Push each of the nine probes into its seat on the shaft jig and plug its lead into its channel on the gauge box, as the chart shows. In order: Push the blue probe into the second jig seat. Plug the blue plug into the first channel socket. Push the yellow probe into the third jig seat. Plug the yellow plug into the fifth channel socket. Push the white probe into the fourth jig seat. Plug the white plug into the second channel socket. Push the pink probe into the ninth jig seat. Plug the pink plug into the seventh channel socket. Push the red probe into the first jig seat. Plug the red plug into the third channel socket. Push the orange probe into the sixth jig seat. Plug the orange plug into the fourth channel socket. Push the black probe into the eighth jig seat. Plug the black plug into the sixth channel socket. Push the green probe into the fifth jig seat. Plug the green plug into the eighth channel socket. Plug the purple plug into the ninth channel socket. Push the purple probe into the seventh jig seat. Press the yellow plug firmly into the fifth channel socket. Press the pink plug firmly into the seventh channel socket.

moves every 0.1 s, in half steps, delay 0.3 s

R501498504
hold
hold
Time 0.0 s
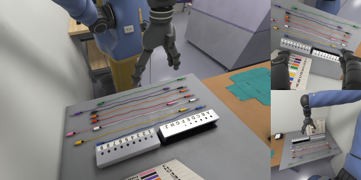C547 R518570339501600501586499551153t500408677i515590678m485590678e410466361

R500496502
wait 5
Rt500501500i500499500m500499500
R501496504t500509500i500491500m500491500
Rt500512500i500488500m500488500
Rt500511499i500489499m500489499
Rt500508499i500490499m500490499
Rt500507500i500489500m500489500
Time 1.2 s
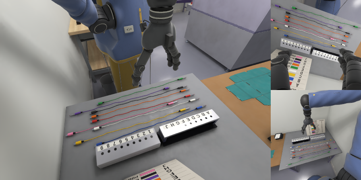C547 R518570339501600501586499551148t500414677i515584679m485584679e410466361

Rt500506500i500488500m500488500
Rt500506500i500488500m500488500
Rt500507500i500488500m500488500
R501496504t500508500i500488500m500488500
R501494506t500508500i500488500m500488500
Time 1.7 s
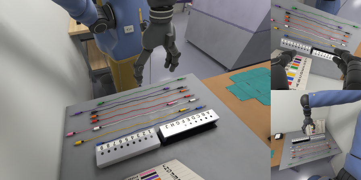C547 R518570339501600500586499551116t500427677i515566678m485566678e410466362

Rt500509500i500488498m500488498
Rt500509500i500488492m500488492
Rt500510500i500488487m500488487
Rt500510500i500488485m500488485
Rt500510497i500489490m500489490
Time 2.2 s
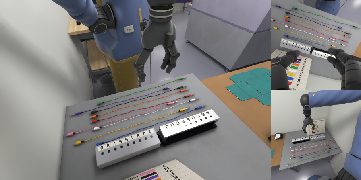C547 R518569340501600500586499551086t500439677i515547677m485547677e410465362

R501492504t500512490i500490495m500490495
R501484504t500512485i500491498m500491498e500490498
R501472504t500512485e501476496
R502460502t500510491i500495500m500495500e499464496
R502452502t500508496i500496500m500496500e498460498
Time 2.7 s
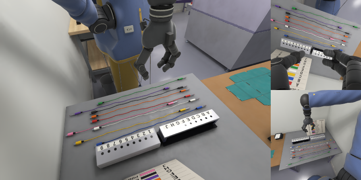C547 R518569340501600501586499551050t500457671i515529661m485529661e410465362

R499442504t500506499e498458500
R499446504t500505500e498458500
R501452504t500506500e498460498
R501456504t500503499i500499499m500499499e501462496
R502454502t500505498i500496498m500496498e499462496
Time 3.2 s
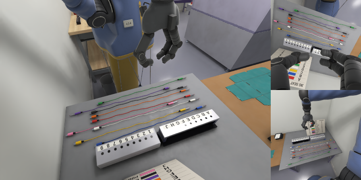C547 R518557340501600500586499551028t500471658i515522660m485522660e410455362

R500458502t500499500i500500501m500500501e499462496
R499456504t500501500i500499500m500499500e499462496
R501454504t500500502i500502501m500502501e499462496
R501452504t500501501e498460498
R501458504e499462496
